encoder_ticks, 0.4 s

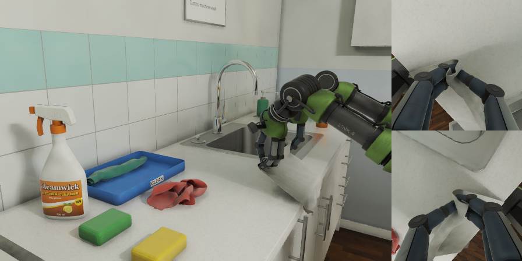R joints -11 16 101 14 -71 158, 629 -93 84, 15 3 -99, -84 -53 -14, 0, tips 0 -5 141, 12 5 144, -12 5 144. L joints -9 15 102 16 -71 157, 626 106 84, 15 -3 -99, 84 -53 14, 0, tips 0 7 143, 12 -3 145, -12 -3 145. Torso joints 694. Base. Camera 339 912 381, 53 -82 -24, -84 -55 1
1928,2229,3195,2213,1244,3846,0,0,-5,141,12,5,144,-12,5,144,1946,2221,3206,2228,1238,3833,0,0,7,143,12,-3,145,-12,-3,145,694,0,0,2048

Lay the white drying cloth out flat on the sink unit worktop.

1938,2307,3017,2227,1309,3817,0,0,9,133,12,-7,138,-12,-7,138,1956,2299,3029,2242,1300,3803,0,0,-11,133,12,12,137,-12,13,137,694,0,0,2048
